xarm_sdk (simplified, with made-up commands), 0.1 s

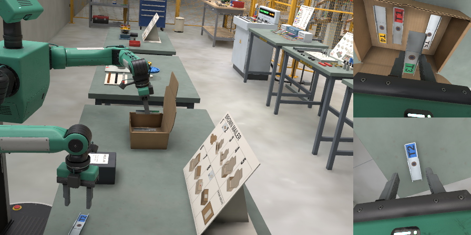R 502 -622 81, 0 0 -100, 100 -6 0, 55. L 625 84 131, 22 4 -97, -18 98 0, 29. Base. Camera 782 -1588 760, -1 93 -36, 100 4 8
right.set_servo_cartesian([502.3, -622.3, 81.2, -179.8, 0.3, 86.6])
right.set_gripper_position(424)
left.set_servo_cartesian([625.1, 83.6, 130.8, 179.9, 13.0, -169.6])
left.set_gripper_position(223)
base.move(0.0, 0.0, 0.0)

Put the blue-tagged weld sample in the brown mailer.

right.set_servo_cartesian([503.1, -623.2, 53.8, -179.8, 0.2, 87.6])
left.set_servo_cartesian([624.5, 84.0, 97.0, 179.8, 13.0, -169.6])
left.set_gripper_position(138)
